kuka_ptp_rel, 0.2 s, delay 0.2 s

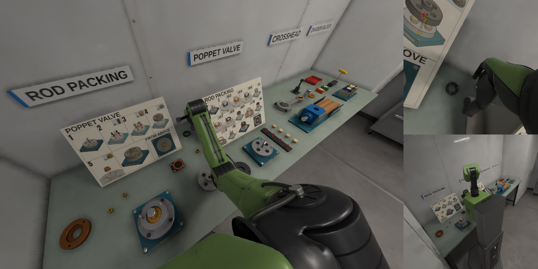R joints 33 6 92 -86 3, 640 -214 109, 4 -5 -100, 99 -10 5, 36, tips 15 11 111, 15 81 112, 6 44 74, -10 40 66. Torso joints 738. Base. Head -26 49. Camera 121 -34 641, 59 -29 -75, -44 -90 0

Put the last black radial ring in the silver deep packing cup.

PTP_REL {A1 0.84, A2 -0.53, A3 -5.37, A4 3.51, A5 0.73}
GRIP(36.2)
